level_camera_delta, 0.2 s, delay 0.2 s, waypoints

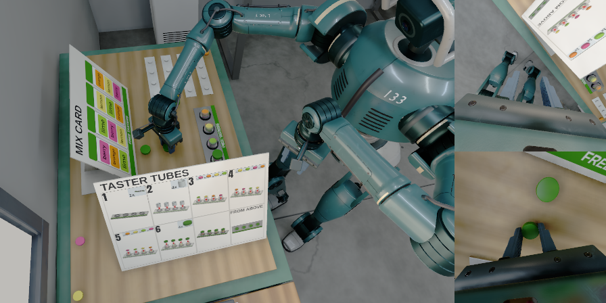R -119 915 539, 0 100 0, -69 0 72, 32. L 234 702 378, 0 100 0, -76 0 65, 42. Base. Camera 945, 8 86 50, 100 -9 0

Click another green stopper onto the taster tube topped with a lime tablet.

R531446504500500500490 L500500500 B500500500
